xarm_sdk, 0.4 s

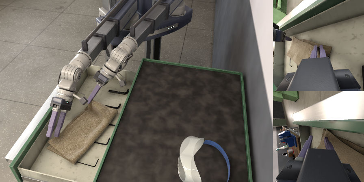R 580 -803 900, 46 -59 -66, -39 53 -75, 42. L 462 -605 882, 2 -67 -74, -66 55 -51, 8. Camera 1282 -862 1687, -64 39 -67, 52 86 0
right.set_servo_cartesian([579.6, -802.5, 900.4, -131.6, 0.8, -142.6])
right.set_gripper_position(443)
left.set_servo_cartesian([461.6, -604.5, 881.8, -145.6, -25.7, -146.1])
left.set_gripper_position(83)

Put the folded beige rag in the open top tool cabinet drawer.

right.set_servo_cartesian([579.2, -802.5, 896.3, -133.0, 0.3, -142.6])
left.set_servo_cartesian([459.5, -606.1, 876.9, -147.8, -25.6, -146.1])
left.set_gripper_position(82)
